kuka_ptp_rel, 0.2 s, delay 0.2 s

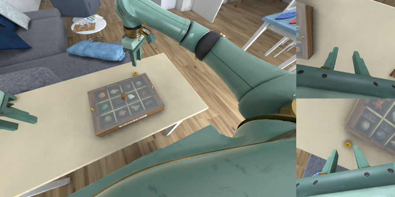R joints 89 24 -63 85 128 -141 -113, 577 -137 906, 0 0 -100, -67 74 0, 40. L joints 120 67 -93 131 -117 116 27, 403 272 952, 1 0 -100, -1 100 0, 38. Torso joints 215. Base. Camera 184 -26 1231, 46 -20 -86, -40 -92 0

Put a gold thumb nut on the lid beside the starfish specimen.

R: PTP_REL {A1 -0.14, A2 -0.41, A3 0.22, A4 -0.89, A5 -0.12, A6 0.06, A7 -1.06}
L: PTP_REL {A1 2.38, A2 10.37, A3 1.14, A4 0.21, A5 -4.81, A6 8.69, A7 -14.83}
